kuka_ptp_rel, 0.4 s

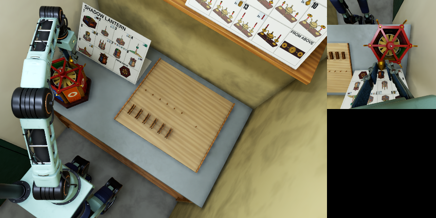R joints -31 31 4 72 -2 77 -160, 503 308 298, 0 -1 -100, -25 97 -1, 27. Torso joints 378. Base. Camera 156 -275 1321, 34 9 -93, 53 -84 12

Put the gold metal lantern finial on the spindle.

PTP_REL {A1 3.41, A2 -2.26, A3 12.03, A4 1.92, A5 -5.93, A6 1.31, A7 -10.04}
GRIP(0.0)
SET_torso({t1 -1.0})
